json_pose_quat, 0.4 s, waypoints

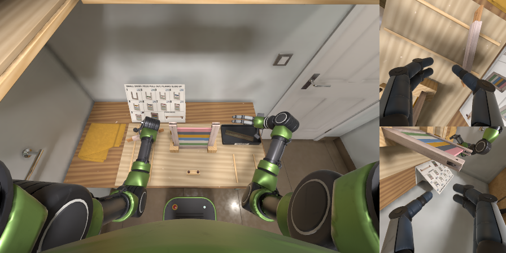R 536 -249 342, 33 88 -35, -33 45 83, 39, tips 0 -29 145, 12 28 146, -12 27 146. L 522 257 164, -11 18 -98, 93 35 -4, 35, tips 0 27 145, 12 -26 146, -12 -26 146. Base. Head 0 60. Camera 100 -1 1042, 49 0 -87, 0 -100 0
{"right": {"position": [0.536, -0.249, 0.342], "rotation": [0.233, -0.054, 0.818, 0.522], "gripper": 0.039, "thumb": [0.000, -0.029, 0.145], "index": [0.012, 0.028, 0.146], "middle": [-0.012, 0.027, 0.146]}, "left": {"position": [0.522, 0.257, 0.164], "rotation": [0.098, -0.566, -0.817, -0.042], "gripper": 0.035, "thumb": [0.000, 0.027, 0.145], "index": [0.012, -0.026, 0.146], "middle": [-0.012, -0.026, 0.146]}, "base": [0.000, 0.000, 0.000], "head": [0.000, 1.052]}

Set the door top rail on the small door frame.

{"right": {"rotation": [0.233, -0.054, 0.818, 0.523], "gripper": 0.040, "thumb": [0.000, -0.029, 0.146], "index": [0.012, 0.028, 0.147], "middle": [-0.012, 0.028, 0.147]}, "left": {"position": [0.596, 0.315, 0.102], "rotation": [0.087, -0.569, -0.816, -0.058]}, "head": [0.001, 1.052]}
